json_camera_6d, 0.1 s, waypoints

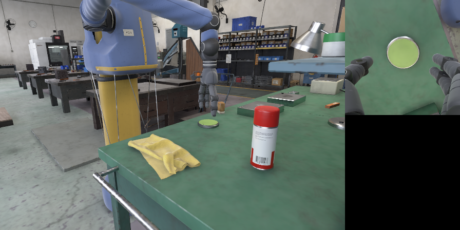R 165 -34 968, 3 96 28, -14 -28 95, 121, tips 0 -73 177, 15 71 178, -15 71 178. Camera 1175, -3 -96 -28
{"arm": {"position": [0.165, -0.034, 0.968], "rotation": [-0.990, 0.063, -0.124, -0.136, -0.275, 0.952], "gripper": 0.121, "thumb": [0.000, -0.073, 0.177], "index": [0.015, 0.071, 0.178], "middle": [-0.015, 0.071, 0.178]}}

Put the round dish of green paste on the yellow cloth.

{"arm": {"position": [0.166, -0.004, 0.978], "rotation": [-0.990, 0.063, -0.124, -0.136, -0.275, 0.952], "gripper": 0.121, "thumb": [0.000, -0.072, 0.177], "index": [0.015, 0.071, 0.178], "middle": [-0.015, 0.071, 0.178]}}
